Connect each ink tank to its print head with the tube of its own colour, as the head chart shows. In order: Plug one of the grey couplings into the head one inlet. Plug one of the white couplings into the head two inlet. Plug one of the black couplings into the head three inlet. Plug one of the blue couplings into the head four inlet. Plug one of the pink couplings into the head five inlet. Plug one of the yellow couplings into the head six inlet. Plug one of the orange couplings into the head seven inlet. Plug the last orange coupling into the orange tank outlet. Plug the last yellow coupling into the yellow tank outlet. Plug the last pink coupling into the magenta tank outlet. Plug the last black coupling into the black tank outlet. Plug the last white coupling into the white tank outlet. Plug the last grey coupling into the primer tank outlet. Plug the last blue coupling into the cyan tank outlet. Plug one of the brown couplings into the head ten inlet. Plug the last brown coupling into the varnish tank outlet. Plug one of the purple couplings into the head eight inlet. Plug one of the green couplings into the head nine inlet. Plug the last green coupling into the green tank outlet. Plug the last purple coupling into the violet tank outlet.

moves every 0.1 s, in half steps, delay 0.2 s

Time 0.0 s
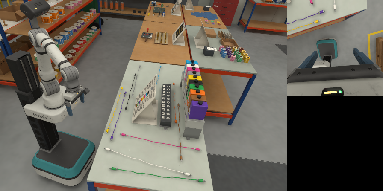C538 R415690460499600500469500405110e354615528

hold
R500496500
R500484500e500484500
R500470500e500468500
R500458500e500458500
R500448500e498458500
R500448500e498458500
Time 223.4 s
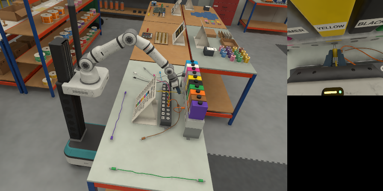C538 R590731562549587493487499401013e485625576

R506500500
R506500500
R506500500
R506502498
R506502498
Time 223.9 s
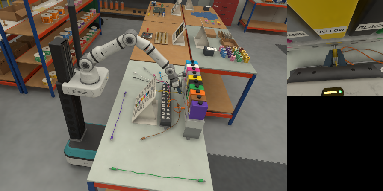C538 R591731562549587493487499401014e486626576

R508502498
R510502498
R508502498
R508502498
R510502498
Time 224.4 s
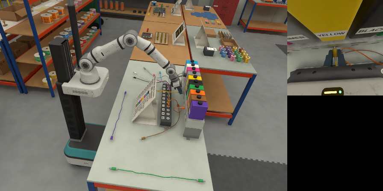C538 R592731562549587493487499401013e487627575

R512502498
R514502498
R514502498
R516502498
hold
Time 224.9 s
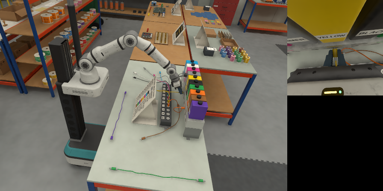C538 R593731562548587493487499401013e488628575

R510502498
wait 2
R508502498
R504502498
R500502498
R498502500
hold
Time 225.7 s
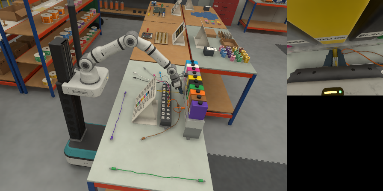C538 R594731562549587493487500401013e487628575

hold
R498500500500500500518
hold
hold
R498500500
hold
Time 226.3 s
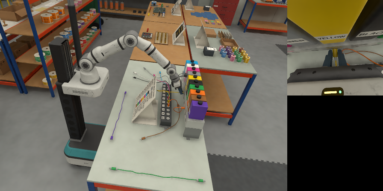C538 R593731562549587493487499401025e487628575

hold
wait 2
R496488500500500502500
R492474502500500504500
R488452506500498510500
R486434510502498516500
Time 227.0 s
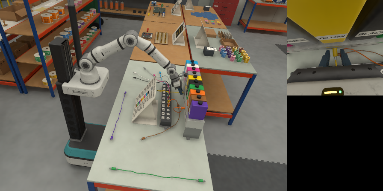C538 R593729562548587493487499401031e487627576

R484418514502496522500
R482408520502494526500
R480410526502492526500
R478420534500488524500
R478442548500482520500
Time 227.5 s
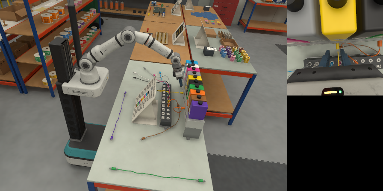C538 R588707567530595497492499400031e482621578

R478462564500476516500
R479482580500470510500
R479494590498466506500
R477500594498464504500
R477500594500462504500
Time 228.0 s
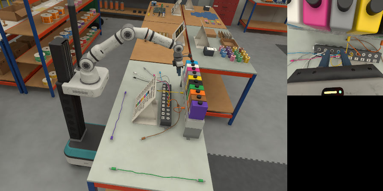C538 R583698585518598501516498401031e481619585

R473500592500462504500
R469500592500464504500
R467500590500464504500
R467504584500464502500
R469510576502464502500
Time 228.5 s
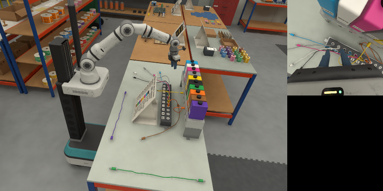C538 R575698610514599506549499413031e478616595

R470516570504466502500
R474522564508466502500
R474528560510464500500
R474532558510464498500
R472534558510466498500
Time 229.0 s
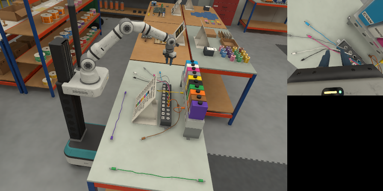C538 R568703629510598515575503434031e476615601

R472534558510466498500
R472534556510464496500
R470534554512464496500
R468532554512466494500
R466532554510466494500
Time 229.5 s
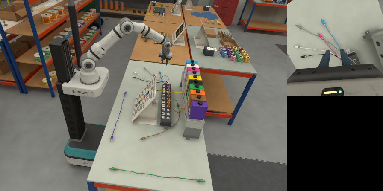C538 R561712645506596526592505462031e476616606

R466534554510466494500
R466540552512466494500
R466544550512468494500
R470554546514470496500
R472566544514470498500
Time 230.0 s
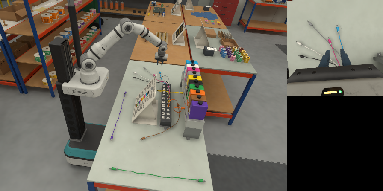C538 R552723660501593537600501493031e477619611

R478578540516474500500
R480584536516478502500
R484584524512484500500
R490576514506490500500
R494556506
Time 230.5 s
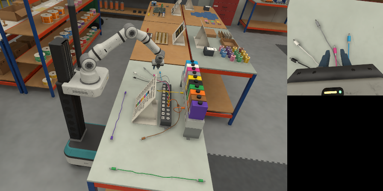C538 R546744670492587548599500516031e485632616

R498534502
R500514500
hold
hold
R498508502
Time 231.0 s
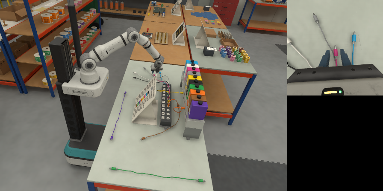C538 R546752671491587549598500518031e488637618

R498516504502500498500
R498524504502502498500
R500528504
R502528504
R506522504
R512512502
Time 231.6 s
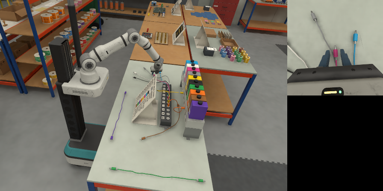C538 R545758672492587549599499517031e489641619

R516504502
R520498502
R518498502
R514498502
R510500502
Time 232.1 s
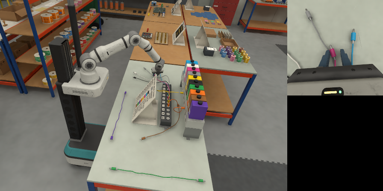C538 R549760672492587549599499517032e491645619

R506500502
hold
hold
hold
hold
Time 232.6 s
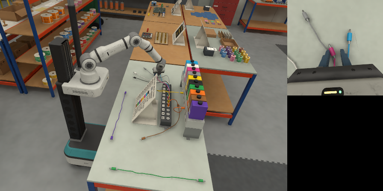C538 R551760673493587549599499517032e491646619

R500498502500498500500
R500498504500496500500
R500498506500496500488
R500498508500496500500
R502500506500494500500
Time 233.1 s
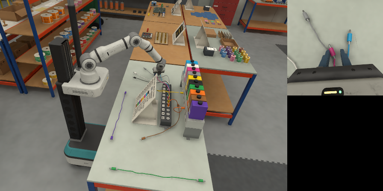C538 R551760673492587549598499519031e492647619

R504500504500494500500
R506500504500496500500
R506500504500496500500
R506500504
R506500502500498500500
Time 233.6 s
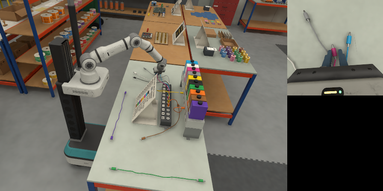C538 R552760675490587549597499523020e492649620

R504498500500498500500
R502498500
hold
hold
hold
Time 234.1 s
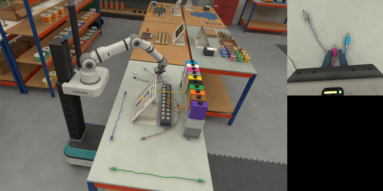C538 R553760675488587548597499525020e493651620

hold
R498502500
R498506500
R496508500
R498506500
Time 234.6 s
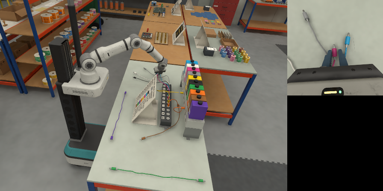C538 R553760675488587548597499525020e493651620

R498504500
hold
hold
R500502500500500502481
hold
hold
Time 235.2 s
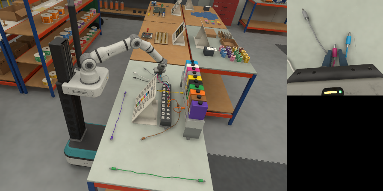C538 R553761675488587549597499525019e493651620

hold
hold
hold
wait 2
R498490496498502500500
R498476492496504500500
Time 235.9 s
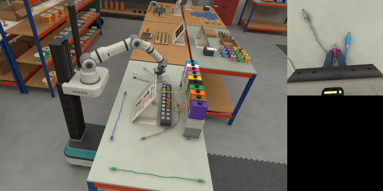C538 R553761675488587549597500525013e493652620

R502452486494506498500
R504436480492510498500
R506430470490518500500
R508436460490524502500
R512444454488530502500
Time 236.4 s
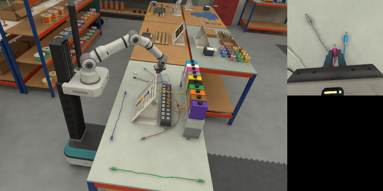C538 R554749670493589544599500515013e489640618

R514452450488534502500
R514454448490534502500
R512456446490534500500
R510456446490536500500
R508456446492536500500
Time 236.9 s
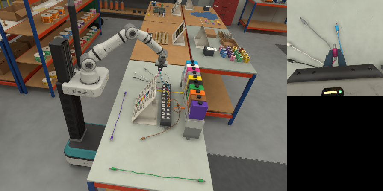C538 R557735657504593536599502485013e483626611

R508456448494536500500
R510460448494536500500
R512468450494536502500
R516474454494536504500
R520480458494536506500
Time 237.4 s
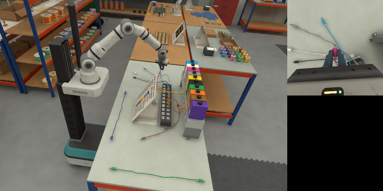C538 R559724642514595527588501452013e476617605

R522486458494534508500
R522488458496534508500
R522486458496534506500
R520486456496536504500
R522484454494536504500
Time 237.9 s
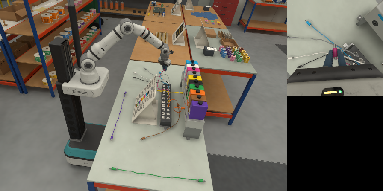C538 R565720631515597518567503426014e477616602

R522484454494536504500
R520484454494536504500
R520486452496536502500
R524488452496536500500
R530496452496536498500
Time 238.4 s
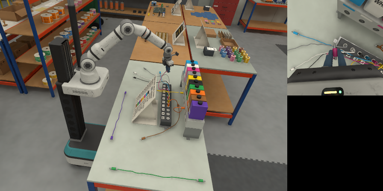C538 R570716618516598508538501408014e478617598

R536504454496536496500
R542512454498536494500
R548518452500536492500
R548522450500534490500
R544528452500530486500
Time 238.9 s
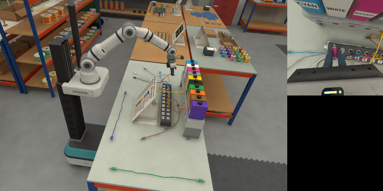C538 R580718605521598500505499400014e483622595

R536534458498522480500
R528536466496514474500
R518538478498506470500
R510534488498500470500
R506524496500498478500
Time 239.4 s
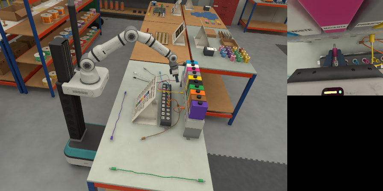C538 R589727594539592493486499401014e486626592

R504512500500498488500
R502506500500500494500
hold
hold
hold
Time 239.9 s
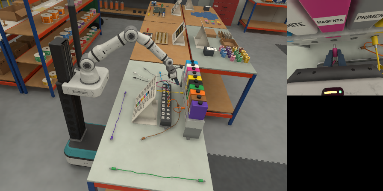C538 R591731594550586493487500401014e486625592

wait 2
R500498500
R504498500
R510498500
R510500498
R510500498
R508500500
R506498500
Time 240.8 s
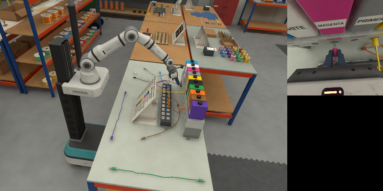C538 R592731593549587493487500401014e487627592

R506498500
hold
R504500498
R506500498
R506502500
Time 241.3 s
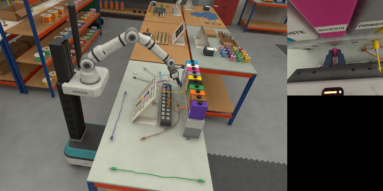C538 R594731593550587493487500401014e487628592

R508500500
R508500500
R510502500
R508502500
R508502500
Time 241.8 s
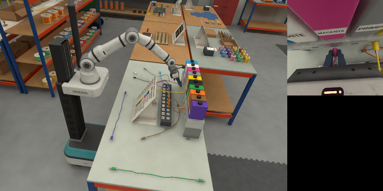C538 R595731593549587493487500401013e488629592

R512502500
R512502500
R514502500
R516502500
R516502500
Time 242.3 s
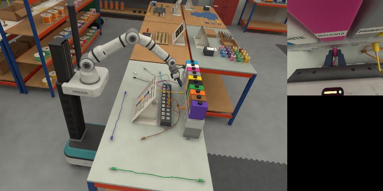C538 R596731593549587493487500401013e489630592

R512502500
R512502500
hold
hold
R508502500
R504502500
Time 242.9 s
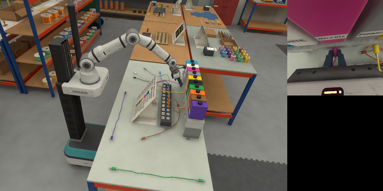C538 R597730593549587493487499401013e489631591

R500502500
R498502502
R496500502
hold
hold
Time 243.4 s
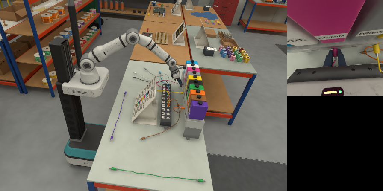C538 R597731593550586493487500401013e489630591

R498498500500500500500
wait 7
R498498500500500500517
hold
hold
hold
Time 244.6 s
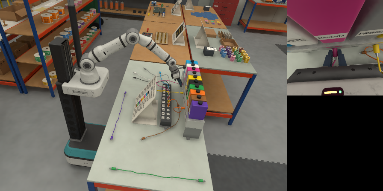C538 R597731593550586493487500401020e489630591

hold
R500500500
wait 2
R500498500
R496490500500500502500
R488478502500498506500
R478460504500494512500
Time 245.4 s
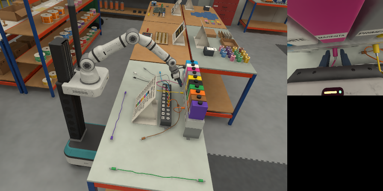C538 R597730593549587493487500401030e488629591

R470446508498490516500
R462440516498484518500
R456444524500478520500
R456456532502472518500
R458472536502468516500
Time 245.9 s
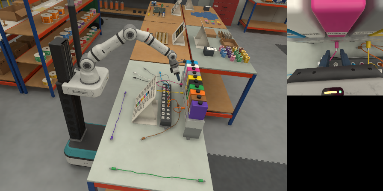C538 R588716596537593498499498400030e482621591

R460488542500466510500
R462498546500464506500
R462504546502464504500
R462506544502464504500
R460508542502464502500
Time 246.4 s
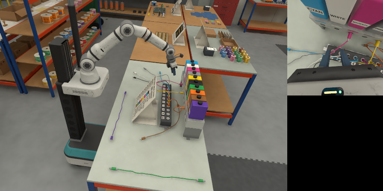C538 R578713608528596509531500405030e478616594

R460508544502464502500
R460506544502462500500
R458508542502462500500
R456506540502464498500
R456504540502464498500
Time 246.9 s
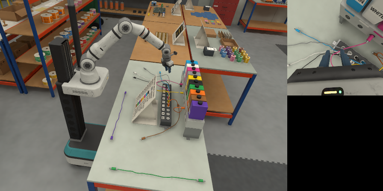C538 R568715619523596518559501419030e475613596

R456504538502464498500
R458504536502466496500
R458506534502464496500
R456508534502464498500
R458514530500464500500
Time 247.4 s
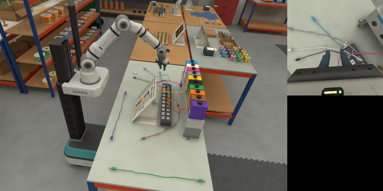C538 R555717631518595527584500446030e470609599

R458520528500464500500
R458524526498464502500
R458524526498464504500
R458522524498464504500
R458522522498462504500
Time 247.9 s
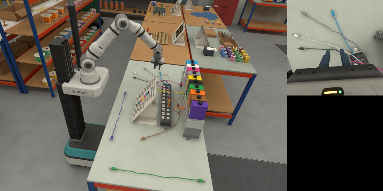C538 R544722638507595531597500478030e469609602

R458522520498462504500
R458524520500464504500
R458522520500464502500
R460520518502466502500
R458518516502466504500
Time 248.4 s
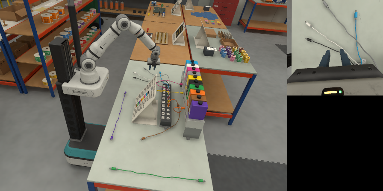C538 R533728644493595530599503512030e470611606

R456518516502464504500
R456518518504462504500
R456518516504464504500
R456518514504464504500
R454516512506464504500
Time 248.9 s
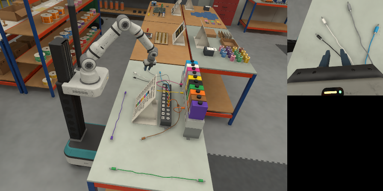C538 R521734649481594528589505545030e471613610

R454514512506464504500
R456514512506464506500
R456514512508464506500
R456514510508466506500
R454510510508466506500
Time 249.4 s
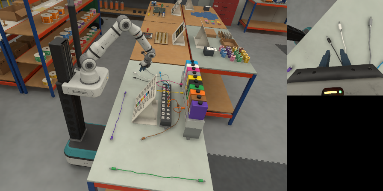C538 R509738653468591525569505573030e471615614

R456510510510466506500
R462518508510470506500
R466528506508474504500
R474542504506480504500
R484550502504488502500
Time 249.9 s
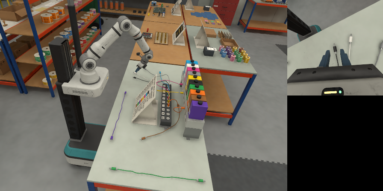C538 R498743655457588521544501590030e472618618

R494544500
R498532500
R498516500
R498504500500500500500
R500500500
